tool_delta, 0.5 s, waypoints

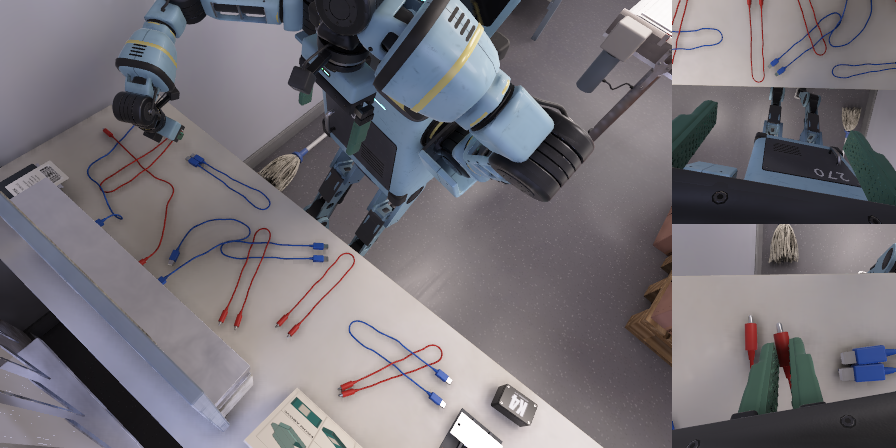R -306 956 802, 21 87 44, 90 0 -43, 11. L 63 488 466, 0 100 0, -63 0 77, 110. Base. Camera 1008, 13 86 50, 99 -15 0

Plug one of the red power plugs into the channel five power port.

R447523448542501426489 L501499500
